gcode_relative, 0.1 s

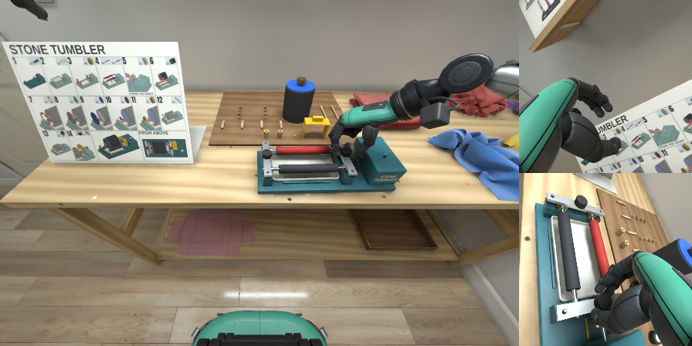R 525 -212 80, -1 0 -100, 58 82 0, 22, tips 15 23 125, 24 58 126, 6 61 126, -10 40 66, -21 39 60. L 573 335 353, 48 9 -87, -86 -15 -49, 38, tips 15 -20 125, 24 -73 125, 6 -73 125, -10 -40 66, -21 -39 59. Base. Head 0 34. Camera 200 0 375, 65 0 -76, 0 -100 0

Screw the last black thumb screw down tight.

T1 G91 G1 X-0.3 Y-0.2 Z0.0 A-0.1 B0.1 C-9.3 S6.7
T1 M100 (index) 0.0 -1.9 0.1
T1 M100 (middle) 0.1 1.7 0.0
T2 G91 G1 X0.0 Y0.0 Z0.0 A0.0 B0.0 C0.0 S37.9
